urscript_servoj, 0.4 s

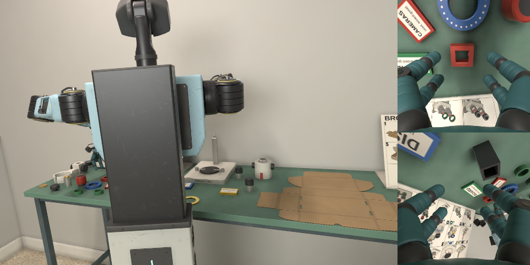R joints 95 8 -110 114 56 -59 1, 381 115 914, 36 35 -86, -49 86 14, 49, tips 19 -33 131, 19 33 131, -19 32 131, -19 -33 131. L joints 89 55 -110 81 93 -69 -92, 519 351 848, 0 0 -100, 45 89 0, 60, tips 19 38 131, 19 -38 131, -19 -38 131, -19 38 131. Torso joints 702. Base. Camera -794 -157 1262, 98 2 -20, 1 -100 -7
servoj([1.6643, 0.1432, -1.9125, 1.9830, 0.9803, -1.0235, 0.0147]) # right
rq_move(142) # right
set_thumb([0.019, -0.033, 0.131]) # right
set_index([0.019, 0.033, 0.131]) # right
set_middle([-0.019, 0.032, 0.131]) # right
set_ring([-0.019, -0.033, 0.131]) # right
servoj([1.5540, 0.9667, -1.9250, 1.4164, 1.6184, -1.2048, -1.5981]) # left
rq_move(119) # left
set_thumb([0.019, 0.038, 0.131]) # left
set_index([0.019, -0.038, 0.131]) # left
set_middle([-0.019, -0.038, 0.131]) # left
set_ring([-0.019, 0.038, 0.131]) # left
set_torso([0.702])
set_base([0.000, 0.000, 0.0000])

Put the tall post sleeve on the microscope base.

servoj([1.6351, -0.0348, -1.9858, 1.9163, 0.7542, -0.9660, -0.0916]) # right
rq_move(132) # right
set_thumb([0.019, -0.035, 0.131]) # right
set_index([0.019, 0.035, 0.131]) # right
set_middle([-0.019, 0.034, 0.131]) # right
set_ring([-0.019, -0.034, 0.131]) # right
servoj([1.5549, 0.9656, -1.9245, 1.4160, 1.6187, -1.2063, -1.5975]) # left
rq_move(118) # left
set_base([0.000, 0.000, 0.0002])
